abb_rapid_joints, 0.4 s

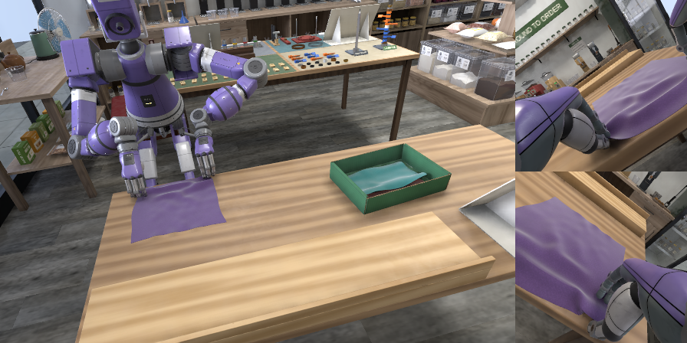R joints 62 14 -44 111 10 -99 47, 503 -26 16, -6 1 -100, 100 1 -6, 37, tips 15 21 124, 21 73 125, 4 72 125, -12 73 121. L joints 98 64 -107 130 -10 -65 101, 493 194 20, 41 -2 -91, -91 3 -41, 0, tips 14 -41 125, 20 -50 125, 4 -47 126, -13 -47 122. Torso joints 378. Base. Camera 1449 221 658, -81 14 -57, 22 97 -7
T_ROB_R: MoveAbsJ [62.0,14.4,-44.2,111.2,9.5,-99.4,46.9], vmax, fine, tool0;
T_ROB_R: g_MoveTo 36.5;
T_ROB_R: Set_thumb [14.9,21.1,124.1];
T_ROB_R: Set_index [21.1,73.3,125.2];
T_ROB_R: Set_middle [4.0,72.1,124.9];
T_ROB_R: Set_ring [-12.5,73.0,121.4];
T_ROB_L: MoveAbsJ [98.3,64.1,-107.4,130.2,-9.9,-64.8,100.9], vmax, fine, tool0;
T_ROB_L: g_MoveTo 0.0;
T_ROB_L: Set_thumb [13.6,-40.5,124.9];
T_ROB_L: Set_index [20.5,-49.5,125.3];
T_ROB_L: Set_middle [3.8,-47.2,125.5];
T_ROB_L: Set_ring [-12.7,-47.2,121.8];
Set_torso [377.7];
Set_base [0.0,0.0,0.0];

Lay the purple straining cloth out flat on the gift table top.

T_ROB_R: MoveAbsJ [56.4,17.4,-48.5,119.2,0.5,-96.5,50.7], vmax, fine, tool0;
T_ROB_R: g_MoveTo 36.0;
T_ROB_R: Set_thumb [15.0,20.8,124.3];
T_ROB_R: Set_index [20.8,71.9,125.4];
T_ROB_R: Set_middle [4.1,72.3,125.1];
T_ROB_R: Set_ring [-12.5,73.1,121.3];
T_ROB_L: MoveAbsJ [98.4,64.1,-107.4,130.2,-9.8,-64.9,100.8], vmax, fine, tool0;
T_ROB_L: Set_thumb [16.9,-60.5,117.1];
T_ROB_L: Set_index [19.3,-37.1,120.3];
T_ROB_L: Set_middle [4.5,-41.7,122.6];
Set_base [-0.2,-0.1,0.0];
